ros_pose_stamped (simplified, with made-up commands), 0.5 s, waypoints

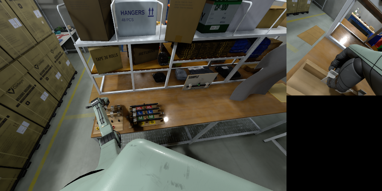R 629 -467 76, 0 0 -100, 47 -88 0, 21, tips 19 32 149, 32 71 151, 8 73 150, -13 48 79. Base. Head -69 49. Camera 58 -73 911, 24 -61 -75, -93 -36 0
pose: {position: {x: 0.6288, y: -0.4673, z: 0.0756}, orientation: {x: 0.970, y: 0.243, z: 0.001, w: 0.001}}
gripper: {position: 0.0210}
thumb: {thumb_x: 0.0193, thumb_y: 0.0318, thumb_z: 0.1492}
index: {index_x: 0.0315, index_y: 0.0708, index_z: 0.1507}
middle: {middle_x: 0.0083, middle_y: 0.0731, middle_z: 0.1504}
ring: {ring_x: -0.0134, ring_y: 0.0485, ring_z: 0.0793}
base: {forward: 0.0000, left: 0.0000, turn_left: 0.000}
head: {pan: -1.200, tilt: 0.851}

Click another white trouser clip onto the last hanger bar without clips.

pose: {position: {x: 0.6282, y: -0.4660, z: 0.0857}, orientation: {x: 0.970, y: 0.244, z: 0.001, w: 0.001}}
gripper: {position: 0.0019}
thumb: {thumb_x: 0.0223, thumb_y: 0.0629, thumb_z: 0.1390}
index: {index_x: 0.0280, index_y: 0.0568, index_z: 0.1449}
middle: {middle_x: 0.0071, middle_y: 0.0572, middle_z: 0.1436}
ring: {ring_x: -0.0133, ring_y: 0.0485, ring_z: 0.0739}
